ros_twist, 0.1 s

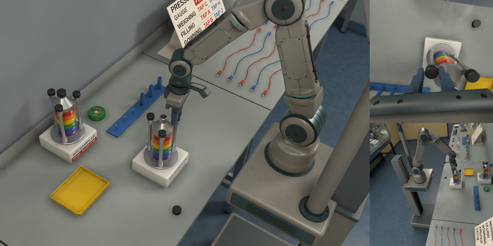R 441 92 240, 1 0 -100, -22 98 0, 30. Base. Camera -51 996 1249, 32 -63 -71, -85 -52 8

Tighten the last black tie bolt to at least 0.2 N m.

twist: {linear: {x: 0.000, y: 0.000, z: 0.000}, angular: {x: 0.00, y: 0.00, z: 0.00}}
gripper: {position: 0.030}
cmd_vel: {linear: {x: 0.000, y: 0.000}, angular: {z: 0.00}}
